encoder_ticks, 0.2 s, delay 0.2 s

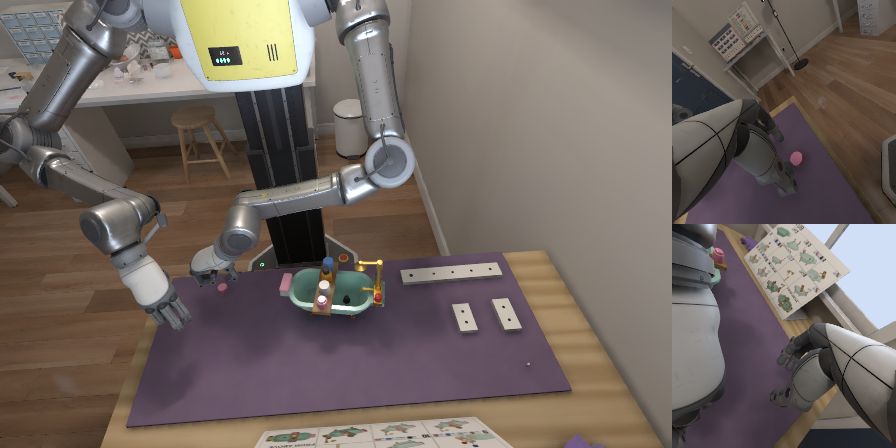R joints 24 53 -60 115 24 -48 38, 536 -196 120, 0 0 -100, 82 57 0, 39, tips 14 23 134, 26 78 135, 7 79 135, -11 44 71. L joints 43 17 -86 96 44 -41 1, 411 -147 52, -2 -3 -100, 2 100 -3, 21, tips 15 -25 122, 17 -77 123, 7 -47 80, -11 -44 71. Torso joints 895. Base. Camera 947 163 780, -69 1 -72, 6 100 -5
2320,2647,1367,3355,2323,1502,2476,39,14,23,134,26,78,135,7,79,135,-11,44,71,2542,2247,1068,3145,2544,1579,2054,21,15,-25,122,17,-77,123,7,-47,80,-11,-44,71,895,0,0,2048

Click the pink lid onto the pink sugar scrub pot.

2320,2647,1367,3355,2324,1503,2475,39,14,23,134,26,78,135,7,79,135,-11,43,70,2522,2237,1068,3121,2517,1590,2056,21,15,-25,122,17,-76,123,7,-47,80,-11,-43,71,895,0,0,2048
